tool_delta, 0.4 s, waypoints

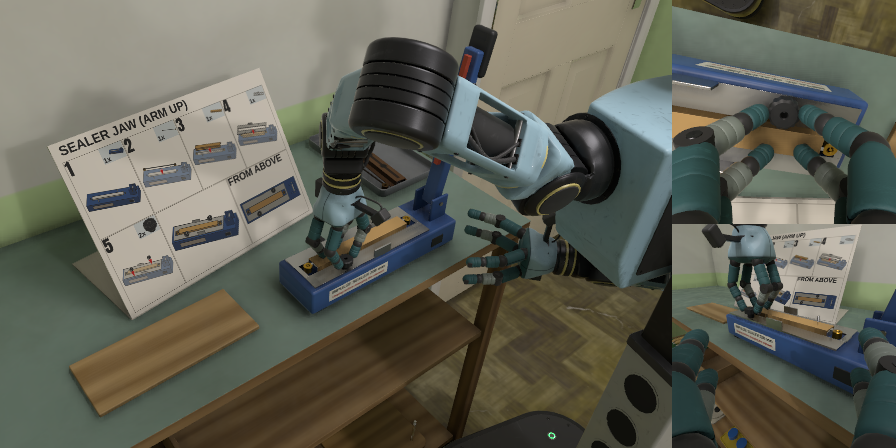R 259 665 803, -98 2 18, 18 -1 98, 112, tips 19 -66 131, 19 66 131, -19 66 131, -19 -66 131. L 29 671 785, 0 100 -1, -66 -1 -76, 22, tips 18 19 132, 19 -19 132, -19 -16 131, -19 16 131. Base. Camera 757, 2 62 79, 100 -4 0

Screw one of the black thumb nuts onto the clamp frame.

R500500500500500500500t500500500i500500500m500500500r500500500 L503490500501500567481t500482493i500526489m500521491r500479490 B500500500
